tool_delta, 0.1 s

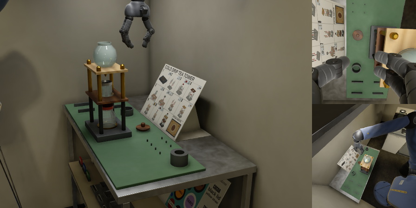R -84 222 1564, -4 100 -2, -91 -4 -40, 45, tips 0 -38 177, 15 29 178, -15 30 178. Base. Camera 643, 0 31 95, 100 -1 0

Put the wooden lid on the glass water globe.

R504479527501500500494t500501500i500498500m500498500 B500500500
